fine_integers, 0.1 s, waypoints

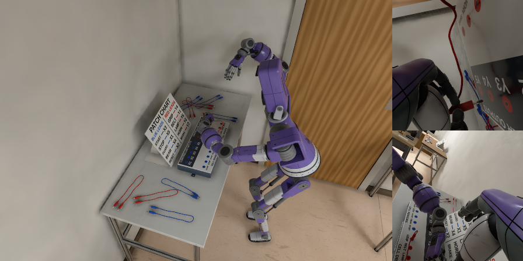R 292 -380 419, 16 21 -96, 58 77 27, 96, tips 15 -12 123, 21 106 124, 4 106 125, -13 107 122. L 483 -325 106, 50 -76 -42, 84 55 0, 1, tips 18 -34 106, 19 -56 108, 7 -45 64, -11 -43 57. Base. Camera 466 1183 1466, 3 -71 -70, -100 -4 -1
29183,-37989,41919,9587,28746,3935,9600,1505,-1202,12308,2108,10571,12422,398,10629,12528,-1252,10679,12159,48342,-32530,10563,9783,18131,-6325,81,1792,-3441,10648,1908,-5566,10806,669,-4477,6398,-1073,-4289,5688,0,0,0

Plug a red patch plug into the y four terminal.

29179,-37963,41922,9748,28640,3899,9600,1493,-1193,12310,2112,10562,12425,393,10619,12531,-1256,10666,12164,48396,-32596,10630,9783,18132,-6328,0,1817,-3779,10508,1972,-5155,10577,667,-4475,6371,-1073,-4286,5697,-11,8,-1
